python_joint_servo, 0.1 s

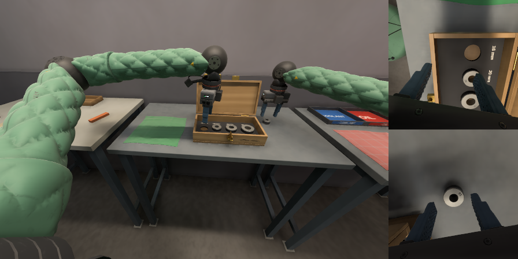R joints 98 39 -89 92 -84 95 -139, 848 -186 56, 0 0 -100, 20 -98 0, 56. L joints 108 42 -90 119 -74 96 -15, 630 106 117, 1 5 -100, 100 -4 1, 67. Torso joints 454. Head 16 34. Camera 148 24 381, 79 23 -57, 28 -96 0
right.servo_j([1.718, 0.689, -1.560, 1.601, -1.463, 1.666, -2.429])
right.gripper.move(0.056)
left.servo_j([1.885, 0.729, -1.571, 2.078, -1.294, 1.682, -0.258])
left.gripper.move(0.067)
torso.move(0.454)
head.move(0.280, 0.594)

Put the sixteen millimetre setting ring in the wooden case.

right.servo_j([1.712, 0.690, -1.563, 1.604, -1.468, 1.660, -2.428])
left.servo_j([1.884, 0.809, -1.569, 2.102, -1.289, 1.682, -0.277])
head.move(0.278, 0.593)
